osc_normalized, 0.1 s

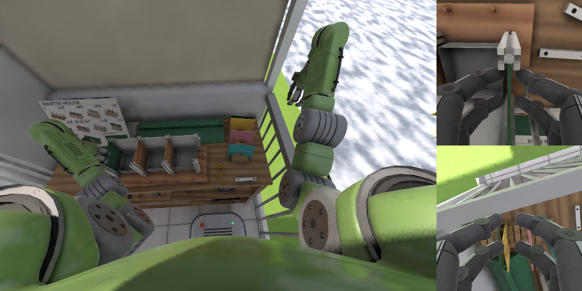R 601 -378 357, 0 0 -100, -97 25 0, 13, tips 18 -15 147, 18 15 147, -18 14 146, -18 -14 147. L 439 562 169, 6 -2 -100, 1 100 -1, 13, tips 19 14 146, 18 -15 146, -18 -14 146, -18 15 147. Base. Camera 101 -3 837, 50 -3 -86, -5 -100 0

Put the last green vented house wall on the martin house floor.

[0.022, 0.038, -0.039, 0.000, 0.001, 0.007, 0.79, 0.000, 0.000, 0.000, 0.000, 0.000, 0.000, 0.000, 0.000, 0.000, 0.000, 0.000, 0.000, -0.003, -0.001, 0.050, 0.000, 0.000, 0.000, 0.79, 0.000, 0.000, 0.000, 0.000, 0.000, 0.000, 0.000, 0.000, 0.000, 0.000, 0.000, 0.000, 0.000, 0.000, 0.000]
